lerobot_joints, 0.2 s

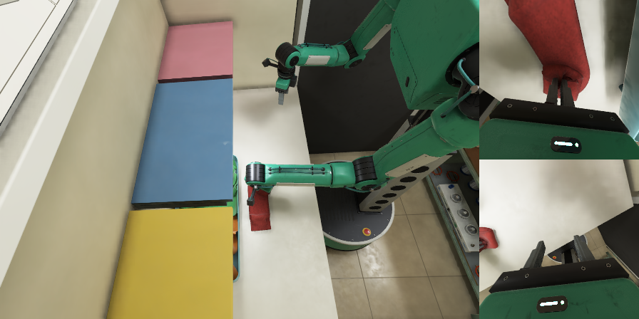R joints 10 18 -25 115 23 -115 53, 446 -178 201, 0 1 -100, -33 -94 -1, 60. L joints 13 -4 2 77 8 -96 62, 531 185 37, -11 -22 -97, 89 -46 0, 7. Torso joints 885. Base. Camera 522 616 1027, 10 -49 -86, -99 -7 -8
{"right_j1.pos": 9.5, "right_j2.pos": 17.5, "right_j3.pos": -25.1, "right_j4.pos": 115.5, "right_j5.pos": 22.6, "right_j6.pos": -114.6, "right_j7.pos": 52.7, "right_grip.pos": 55, "left_j1.pos": 13.1, "left_j2.pos": -3.7, "left_j3.pos": 1.9, "left_j4.pos": 76.8, "left_j5.pos": 8.4, "left_j6.pos": -96.1, "left_j7.pos": 62.4, "left_grip.pos": 6, "t1.pos": 885.4, "forward.pos": 0.0, "left.pos": 0.0, "turn_left.pos": 0.0}

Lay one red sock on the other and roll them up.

{"right_j1.pos": 9.5, "right_j2.pos": 17.5, "right_j3.pos": -25.1, "right_j4.pos": 115.5, "right_j5.pos": 22.6, "right_j6.pos": -114.6, "right_j7.pos": 52.7, "right_grip.pos": 55, "left_j1.pos": 11.6, "left_j2.pos": -4.2, "left_j3.pos": 2.1, "left_j4.pos": 78.2, "left_j5.pos": 7.1, "left_j6.pos": -95.1, "left_j7.pos": 64.5, "left_grip.pos": 7, "t1.pos": 885.4, "forward.pos": 0.0, "left.pos": -0.2, "turn_left.pos": 0.0}
